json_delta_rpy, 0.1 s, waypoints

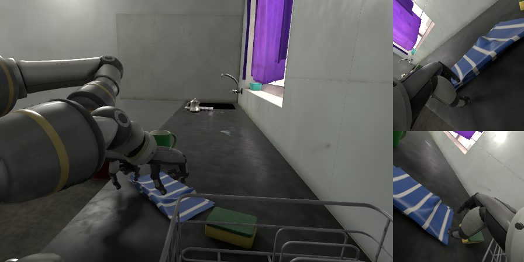R 721 97 900, 18 16 -97, 72 65 24, 25, tips 12 14 104, 13 65 105, 5 37 62, -8 34 55, -18 33 50. L 572 219 841, 12 12 -99, -73 -66 -17, 25, tips 13 -13 105, 13 -64 105, 5 -36 63, -9 -34 56, -18 -33 50. Camera 799 -380 1141, -6 97 -24, 100 7 2

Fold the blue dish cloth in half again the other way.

{"right": {"position": {"x": -1.2, "y": -0.8, "z": 8.1}, "rotation": {"roll": -4.2, "pitch": 5.0, "yaw": -0.1}, "thumb": {"thumb_x": 0.1, "thumb_y": -0.6, "thumb_z": 0.0}, "index": {"index_x": 0.0, "index_y": 0.7, "index_z": 0.0}, "middle": {"middle_x": -0.1, "middle_y": 0.0, "middle_z": -0.8}, "ring": {"ring_x": 0.0, "ring_y": 0.0, "ring_z": 0.6}, "little": {"little_x": 0.2, "little_y": 0.0, "little_z": 0.1}}, "left": {"position": {"x": -9.9, "y": -11.0, "z": -4.9}, "rotation": {"roll": -4.3, "pitch": 4.3, "yaw": -0.2}, "grip": 0.29, "thumb": {"thumb_x": -0.1, "thumb_y": -1.5, "thumb_z": -0.1}, "index": {"index_x": 0.0, "index_y": -0.1, "index_z": 0.0}, "middle": {"middle_x": 0.0, "middle_y": 0.0, "middle_z": 0.1}, "ring": {"ring_x": 0.0, "ring_y": 0.0, "ring_z": 0.2}, "little": {"little_x": 0.9, "little_y": -0.1, "little_z": -0.9}}}
